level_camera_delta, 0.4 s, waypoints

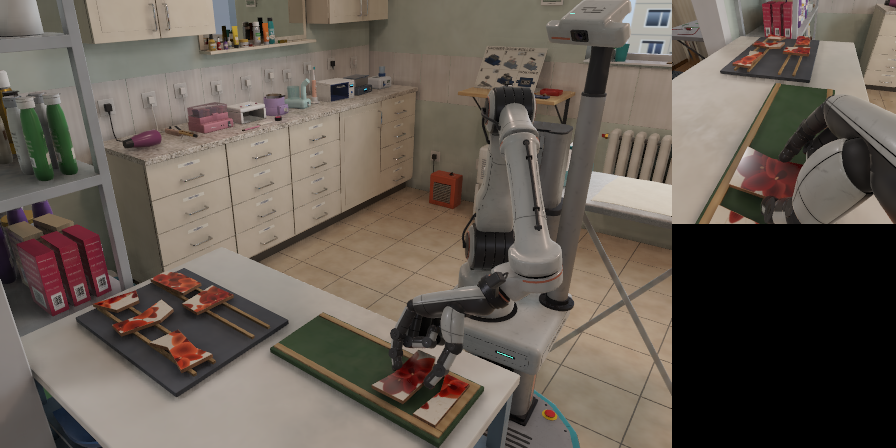R 131 640 760, -38 82 -42, -74 0 68, 31, tips 21 30 176, 22 100 178, 9 64 89, -15 61 80, -31 59 72. Base. Camera 686, -1 41 91, 100 2 0

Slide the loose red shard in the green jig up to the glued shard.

R496513499498499504485t502524495i502478494m500500500r500501500l501500500 B500500500
